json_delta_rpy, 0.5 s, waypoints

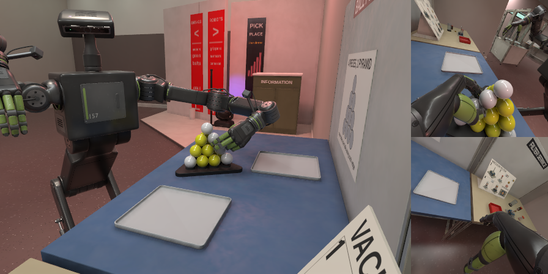R 336 -315 230, 0 0 -100, 100 0 0, 96, tips 15 -12 123, 21 106 124, 4 106 125, -13 107 122, -28 104 102. L 458 242 94, -71 -38 -59, -48 88 2, 22, tips 15 -28 124, 23 -64 124, 7 -65 125, -10 -43 56, -22 -42 51. Base. Camera 1108 -406 377, -71 65 -27, 67 74 0

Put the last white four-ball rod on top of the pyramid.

{"right": {"position": {"x": 0.1, "y": -0.2, "z": 0.1}, "rotation": {"roll": 0.0, "pitch": -0.1, "yaw": 0.0}}, "left": {"position": {"x": -2.2, "y": -0.6, "z": -4.2}, "rotation": {"roll": 0.0, "pitch": -0.1, "yaw": 0.1}, "grip": 0.08, "thumb": {"thumb_x": 0.9, "thumb_y": -10.3, "thumb_z": -3.1}, "index": {"index_x": 0.0, "index_y": 3.7, "index_z": -1.0}, "middle": {"middle_x": -1.0, "middle_y": 5.0, "middle_z": -2.0}, "ring": {"ring_x": -0.1, "ring_y": -0.3, "ring_z": -0.2}, "little": {"little_x": 0.5, "little_y": 0.2, "little_z": 0.4}}}
